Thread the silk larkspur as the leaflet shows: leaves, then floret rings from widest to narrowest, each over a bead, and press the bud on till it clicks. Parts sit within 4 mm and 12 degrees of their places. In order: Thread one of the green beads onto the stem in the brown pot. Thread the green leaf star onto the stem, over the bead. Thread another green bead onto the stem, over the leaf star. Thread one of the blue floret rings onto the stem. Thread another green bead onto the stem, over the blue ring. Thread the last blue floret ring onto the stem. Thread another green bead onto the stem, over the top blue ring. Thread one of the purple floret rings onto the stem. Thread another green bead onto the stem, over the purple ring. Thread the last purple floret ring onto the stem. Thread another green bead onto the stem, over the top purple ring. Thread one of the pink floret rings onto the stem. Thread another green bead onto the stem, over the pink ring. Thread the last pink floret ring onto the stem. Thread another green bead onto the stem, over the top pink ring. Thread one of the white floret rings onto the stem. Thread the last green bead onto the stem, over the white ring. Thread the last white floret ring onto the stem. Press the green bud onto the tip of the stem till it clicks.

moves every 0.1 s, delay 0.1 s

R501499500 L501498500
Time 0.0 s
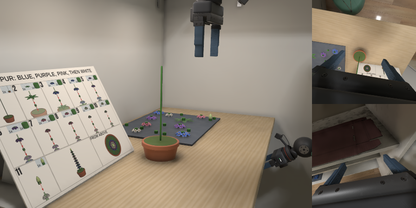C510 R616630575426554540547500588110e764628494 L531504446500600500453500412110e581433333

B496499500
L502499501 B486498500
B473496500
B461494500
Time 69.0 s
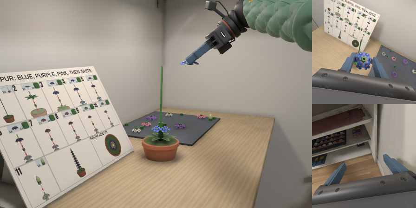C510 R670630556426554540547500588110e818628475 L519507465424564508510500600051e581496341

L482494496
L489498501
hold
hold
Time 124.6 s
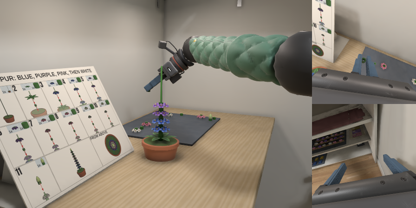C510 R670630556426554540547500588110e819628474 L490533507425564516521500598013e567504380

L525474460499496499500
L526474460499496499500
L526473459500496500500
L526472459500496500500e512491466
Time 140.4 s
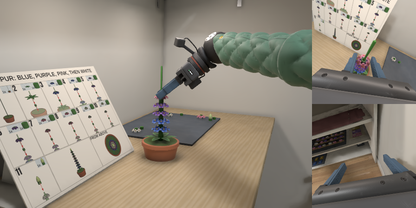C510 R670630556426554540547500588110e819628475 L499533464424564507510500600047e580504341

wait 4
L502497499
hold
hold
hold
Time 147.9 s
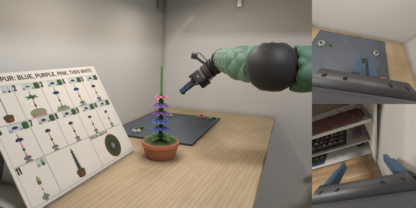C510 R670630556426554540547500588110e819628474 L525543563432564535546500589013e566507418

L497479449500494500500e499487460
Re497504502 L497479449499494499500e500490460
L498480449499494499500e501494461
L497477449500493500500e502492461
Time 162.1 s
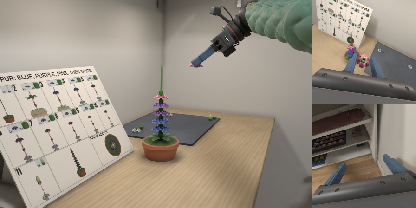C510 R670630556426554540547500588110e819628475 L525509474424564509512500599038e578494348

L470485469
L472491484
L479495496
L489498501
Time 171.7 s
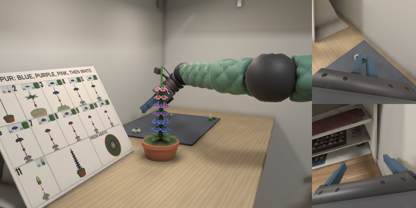C510 R670630556426554540547500588110e819628474 L485556529425564485481500598013e566514420

L519465463500505500500
L520470461500505500500
L520470461500505499500
L520470461500505499500
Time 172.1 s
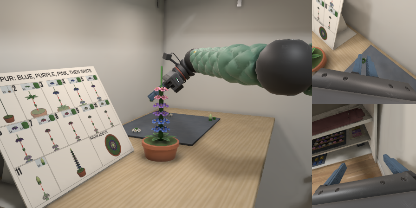C510 R670630556426554540547500588110e819628474 L493542514423564491489500599013e565506399

L520470462500505500500
L521470462499505500500
L521469462499505500500
L520470462500505499500
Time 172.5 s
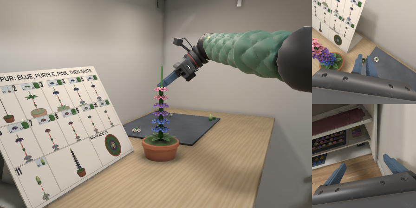C510 R670630556426554540547500588110e819628474 L501530497423564497496500600013e568502378

L520471462500504499500
L520469461500505500500
L520469461500505500500e515492458
L517470460500505500500e517492458
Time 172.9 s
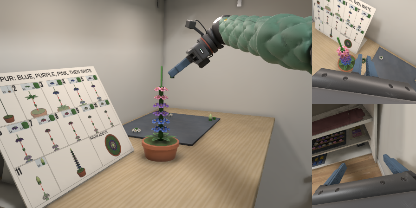C510 R670630556426554540547500588110e819628474 L509518481423564503504500600013e573498359

L513469462500504500500e517493462
L501473467500503500500e514496471
L490478475
L484488487
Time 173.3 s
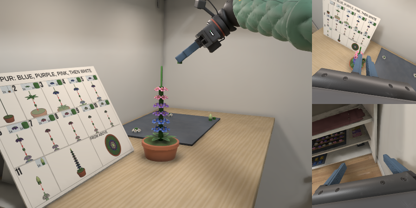C510 R670630556426554540547500588110e819628475 L512506466423564507509500600013e580495343

L484494496
L490498501
hold
hold
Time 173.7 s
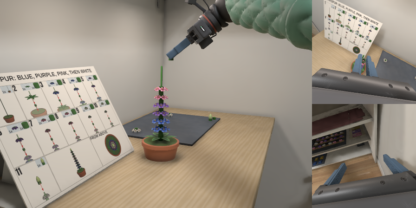C510 R670630556426554540547500588110e819628475 L506505463424564507509500600013e581495341

hold
L495498501
L487499503
L485501503
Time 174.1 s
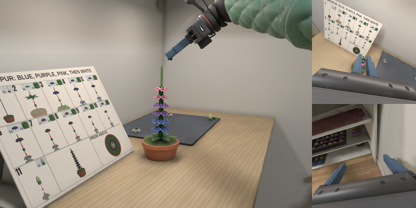C510 R670630556426554540547500588110e819628475 L504505463423564507509500600013e581495341

L488503503
L494505502
L499506501
L501507500
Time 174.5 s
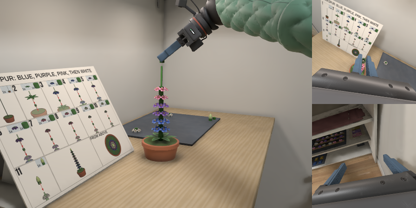C510 R670630556426554540547500588110e819628475 L500507464424564507509500600013e579496344

L501508500
L501511500
L501515501
L502521501
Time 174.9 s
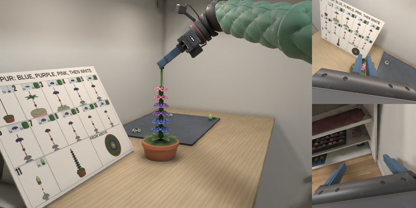C510 R670630556426554540547500588110e819628475 L500512464423564507509500600013e580498343

L502524500e500507499
L502521500
L502514500
L501508500
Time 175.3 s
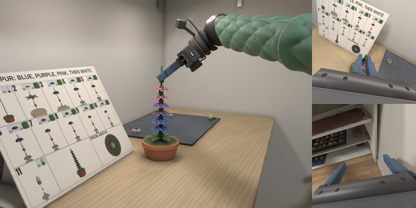C510 R670630556426554540547500588110e819628475 L500521464423564507509500600013e580501342

L501503500500500499515
hold
hold
hold
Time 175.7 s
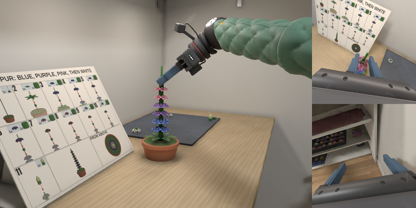C510 R670630556426554540547500588110e819628475 L500523464424565507509500600028e580502342

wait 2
L512498500
L524498500
L536500503499501501500
L542503510499502500500
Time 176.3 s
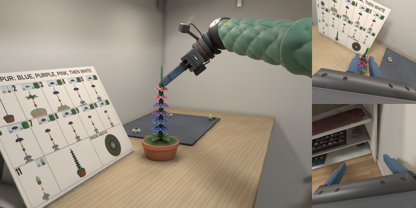C510 R670630556426554540547500588110e819628475 L504523464424565507509500600028e580502340

L537507523500502500500
L524509531500502500500e490499520
L509510530500503500500e490499522
L497509525500502500521e491502519
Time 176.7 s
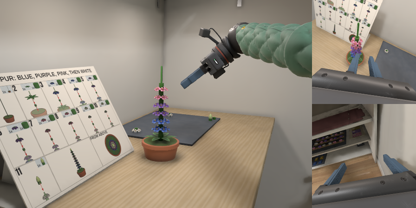C510 R670630556426554540547500588110e818628475 L518527472424564509512500599028e579502344

L485513526500502500500
L477517533500503500500
L471521537500504500500
L469522539500504500500
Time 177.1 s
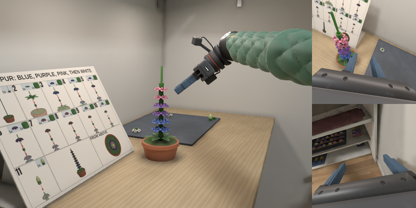C510 R670630556426554540547500588110e818628474 L514532482424564511515500599040e574504354

L469522539500504501500
L470522539500504501500
L469522539500504501500e490511541
L469522539501504500500e492511539
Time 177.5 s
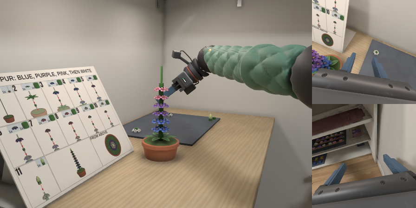C510 R670630556426554540547500588110e819628474 L499543500425565516521501598049e569509370

L469523539501504500500e493512541
L470524537500504501500
L473527534500504501500
L477529530500503501500
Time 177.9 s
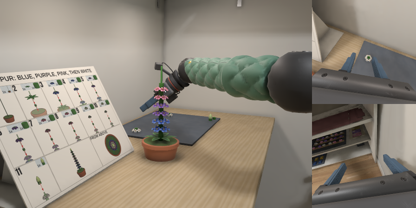C510 R670630556426554540547500588110e819628474 L485554516426565520526500596049e566513386

L485525520500502501500
L493519511
L498508502
hold
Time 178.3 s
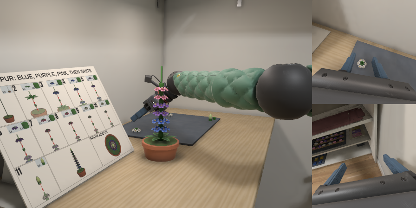C510 R670630556426554540547500588110e819628474 L477565525427564522529501596049e565519397

hold
hold
L501508502
L500517502
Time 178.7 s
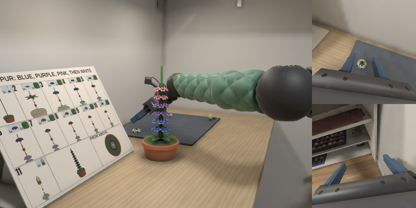C510 R670630556426554540547500588110e819628474 L477566526426564522529501596049e565519397

L500520501
L501516500
L502510500
L501504500
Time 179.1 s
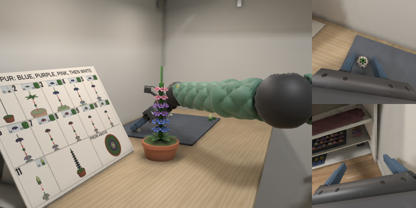C510 R670630556426554540547500588110e819628474 L477575526427564522529501596049e565523398

L501499500
hold
L501498500501500500479
hold
L501498500500500500500
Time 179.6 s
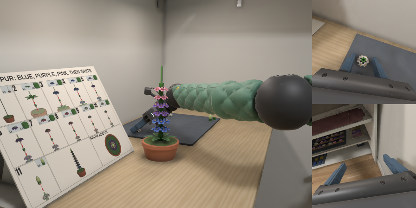C510 R670630556426554540547500588110e819628474 L477576526427564522529500596049e566524398

hold
hold
hold
hold
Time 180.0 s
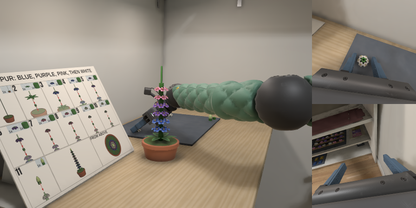C510 R670630556426554540547500588110e819628474 L477576526427564522529500596034e566524398

hold
L501496500
L501487501
L502476500e499488502
L505462496500499500500
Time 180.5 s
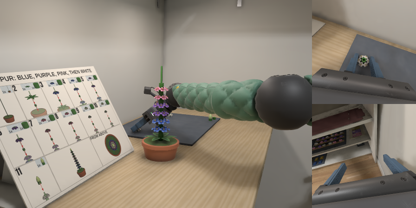C510 R670630556426554540547500588110e819628474 L477574526427564522529500596033e566523398

L508454490500498500500
L514452482500497500500
L520457474499496500500
L524461467499496500500
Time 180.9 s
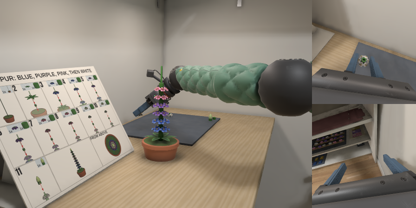C510 R670630556426554540547500588110e819628474 L479559523426564521527500596033e565515392

L525465464500497499500
L527466462500497499500e506486463
L528466462500496500500e507485465
L528467463500496500500e508487466
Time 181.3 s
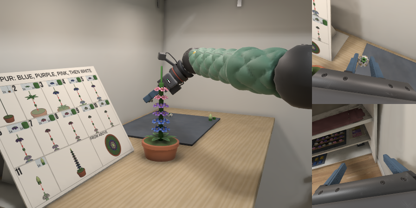C510 R670630556426554540547500588110e819628474 L490542507425564517522500598033e567508377

L527467463500496500500e509487467
L527467463499496499500
L527467463499496499500
L527468463500497500500
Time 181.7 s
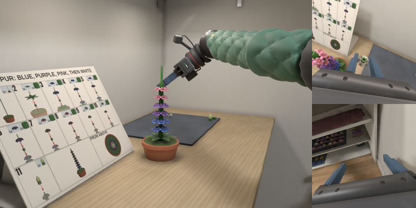C510 R670630556426554540547500588110e819628474 L502528491424564513517500599033e572502362

L527466462500497500500
L526466461500496500500
L522466462499496500500
L510469466499497500500
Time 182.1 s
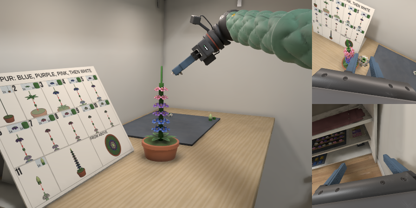C510 R670630556426554540547500588110e819628475 L513515475424564510512500599033e577498348

L497473473e510492482
L486484485e505494492
L484494496
L490498501
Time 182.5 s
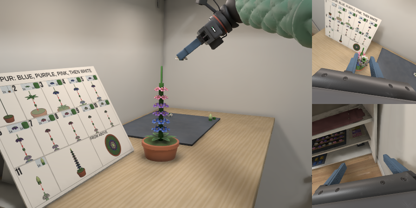C510 R670630556426554540547500588110e818628475 L513505464424564507510500600033e581494340

L497498501
hold
hold
hold
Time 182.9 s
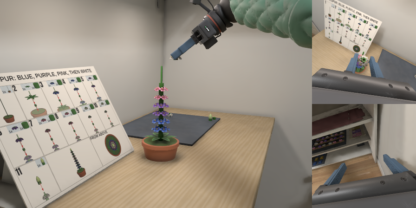C510 R670630556426554540547500588110e819628475 L509505464424564507510500600033e581494341

L496499501
L489499501
L484499502
L481499502
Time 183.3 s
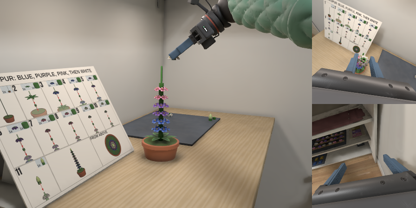C510 R670630556426554540547500588110e818628475 L507505464424564507510500600033e581495341

L485500502
L490502501
L495504501
L499506501
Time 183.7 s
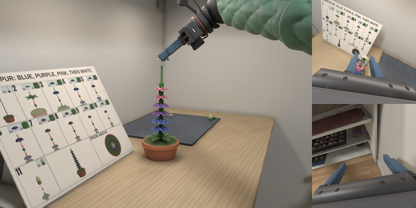C510 R670630556426554540547500588110e819628475 L500506464424564507510500600033e580495343

L501508501
L502509500
L502510500
L501512500
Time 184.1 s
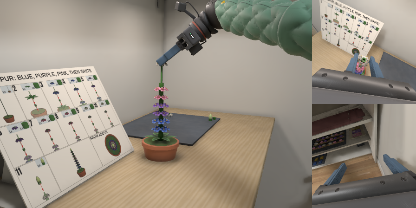C510 R670630556426554540547500588110e819628475 L499510464424564507510500600033e580497343

L501516501
L502519501
L502516500
L501511500
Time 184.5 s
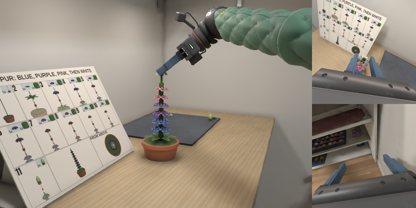C510 R670630556426554540547500588110e819628475 L500517464424564507510500600033e580500342

L502505500
L502502501500500500516
hold
L501499501
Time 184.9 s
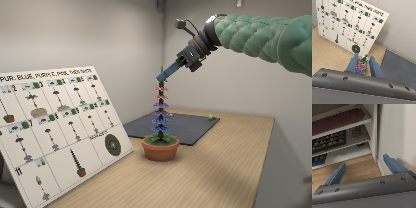C510 R670630556426554540547500588110e819628475 L500521464424564507510500600033e580502342

hold
hold
hold
L512498499e502498496
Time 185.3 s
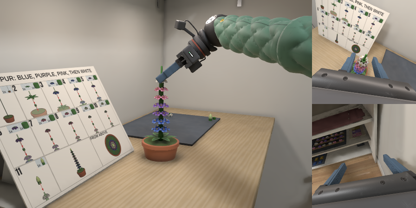C510 R670630556426554540547500588110e819628475 L499521464424564507510500600049e580502342

L524498499e503497495
L536499503
L543503511
L540507526500499500500
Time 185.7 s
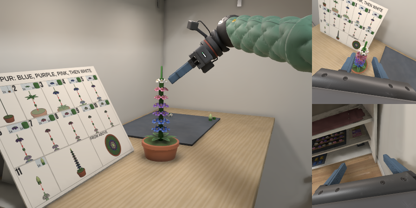C510 R670630556426554540547500588110e819628475 L510522465423564507510500600049e581501340

L533511540500498499500
L526514548500497499500e481499544
L523515550500497500479
L522513549
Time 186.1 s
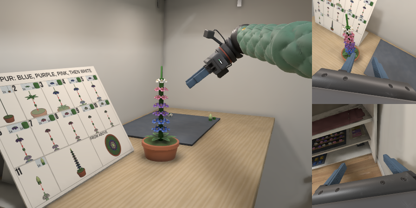C510 R670630556426554540547500588110e818628475 L523527482424564505507500600049e575501352

L522513549500498500500
L522513549500498500500
L521514549500498500500e489503555
L521514550500498500500
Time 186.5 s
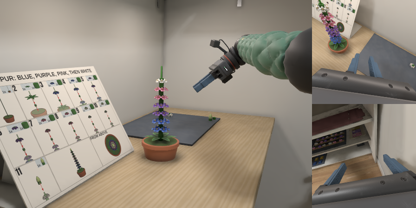C510 R670630556426554540547500588110e818628474 L532534503424564503504500600028e568502373

L521513549500498500500
L522514550500498500500
L521513549500498501500
L522513549500498501500
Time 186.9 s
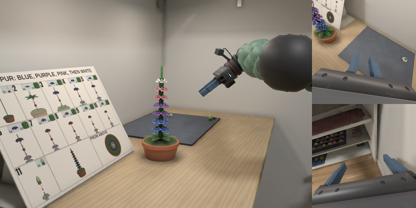C510 R670630556426554540547500588110e818629474 L540540524424565500500500600028e565504397

L522514549500498500500
L521514549500498500500e506507557
Re498500501 L521514550500498500500
L522513550501498500500
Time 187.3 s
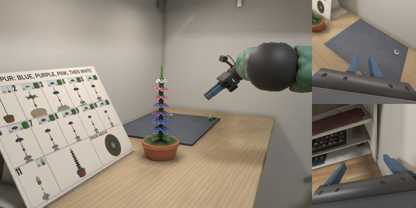C510 R670630556426554540547500588110e818629474 L548547545423564497497501600028e566507421

L522514550501498500500
L521517548
L520517547500499501500
L519520543500498501500
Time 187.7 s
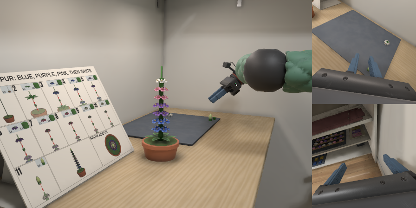C510 R670630556426554540547500588110e818628474 L557554567424565495494500600028e571511444

L517523537
L511521524
L506517512
L501509502
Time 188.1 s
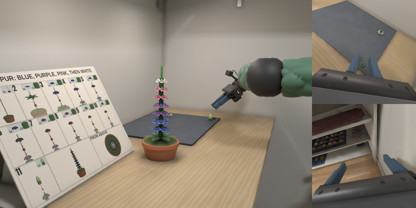C510 R670630556426554540547500588110e818628474 L563564581424564494492501600028e578517461

hold
hold
hold
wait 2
L499498498
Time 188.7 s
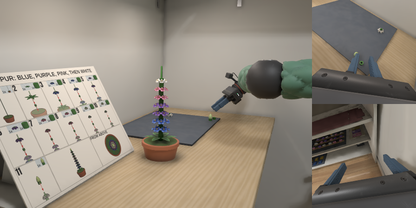C510 R671630556426554540547500588110e819628474 L563566581423564494493500600028e579519462

hold
hold
hold
L500508498
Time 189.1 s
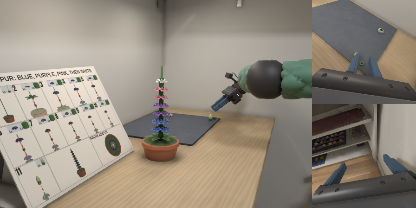C510 R670630556426554540547500588110e818628474 L563566581423564494493500600028e579519461

L500517498
L500521498
L500517499
L500511499
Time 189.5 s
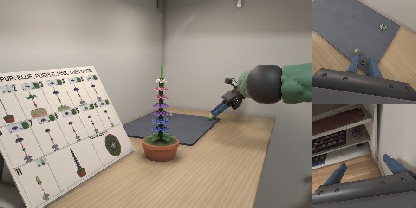C510 R670630556426554540547500588110e818628474 L563573581423564494492500600028e579522461

L501504499
hold
hold
L500499499500500500482
hold
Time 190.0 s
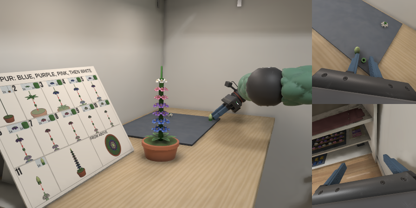C510 R670630556426554540547500588110e818628474 L563575581423564494493500600028e579524462

hold
hold
hold
hold
L500496499
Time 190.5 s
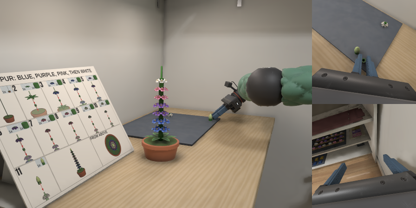C510 R670630556426554540547500588110e818628474 L563575581423564494493500600013e579524462

L500488499
L500477497
L499463493e496482494
L496454486501501500500e492476486
